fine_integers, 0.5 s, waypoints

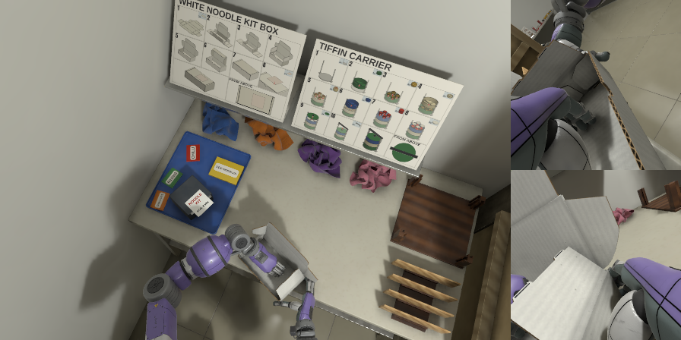R 490 44 832, 24 83 -50, 96 -27 0, 96, tips 14 -26 114, 21 119 114, 4 117 118, -13 116 116. L 527 154 815, 22 -7 -97, 22 98 -2, 96, tips 15 11 123, 21 -103 125, 4 -104 125, -12 -104 122. Base. Camera 276 47 2332, 33 20 -92, 50 -86 -1
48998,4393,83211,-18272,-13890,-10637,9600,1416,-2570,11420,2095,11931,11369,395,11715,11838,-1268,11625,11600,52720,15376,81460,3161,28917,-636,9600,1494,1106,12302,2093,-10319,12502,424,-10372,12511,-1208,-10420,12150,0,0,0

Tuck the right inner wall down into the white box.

49079,4643,83017,-18319,-13866,-10599,9600,1575,-654,12241,2081,10268,12208,395,10298,12356,-1271,11213,11755,52627,15468,80008,3123,29004,-400,8445,1899,464,12453,2117,-9451,12759,422,-10367,12516,-1210,-10403,12154,-7,-3,1
